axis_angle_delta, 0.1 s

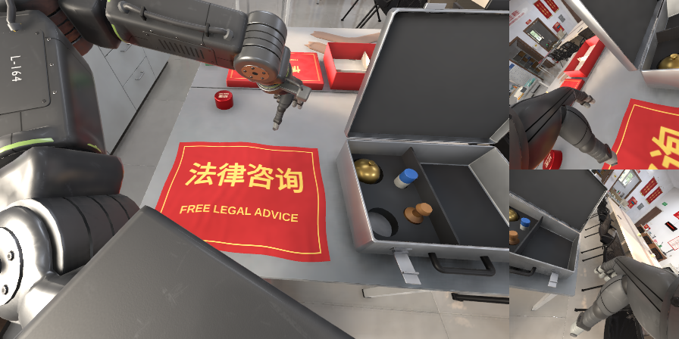R 346 -450 1031, 0 0 -100, 100 0 0, 81, tips 13 -10 103, 18 89 104, 3 89 105, -11 90 102, -24 88 86. L 480 158 928, 0 -1 -100, -99 11 0, 81, tips 12 9 103, 20 -88 104, 5 -88 105, -9 -34 56, -18 -33 50. Base. Head 30 55. Camera 114 35 1242, 49 29 -82, 50 -87 0

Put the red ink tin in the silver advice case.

right position: 0.0 0.0 0.0; rotation: -0.92 -0.38 -0.11 0.1
left position: 1.5 6.5 -0.8; rotation: 0.23 -0.04 0.97 3.1; gripper: 8.0; thumb: 0.0 0.0 0.1; index: 0.0 0.1 0.1; middle: 0.0 0.0 0.0; ring: 0.0 0.0 0.0; little: 0.0 0.0 0.0
base: 0.0 0.0 0.0
head: -0.1 0.0
